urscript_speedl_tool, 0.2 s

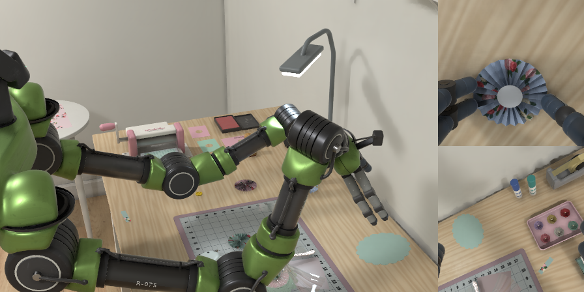R 280 672 1076, 56 82 11, -5 17 -98, 126, tips 0 -75 146, 12 74 147, -12 74 147. L 224 976 1618, 0 100 0, 76 0 66, 61, tips 0 38 145, 12 -40 146, -12 -40 146. Camera 993, -2 46 89, 100 3 0

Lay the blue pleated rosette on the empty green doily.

speedl(in_tool([0.000, 0.002, -0.001, 0.00, 0.00, 0.00]), a=5) # right
rq_move(0) # right
set_thumb([0.000, 0.000, 0.000]) # right
set_index([0.000, 0.000, 0.000]) # right
set_middle([0.000, 0.000, 0.000]) # right
speedl(in_tool([0.000, 0.000, 0.000, 0.00, 0.00, 0.00]), a=5) # left
rq_move(174) # left
set_thumb([0.000, -0.018, 0.002]) # left
set_index([0.000, 0.018, 0.000]) # left
set_middle([0.000, 0.019, 0.000]) # left
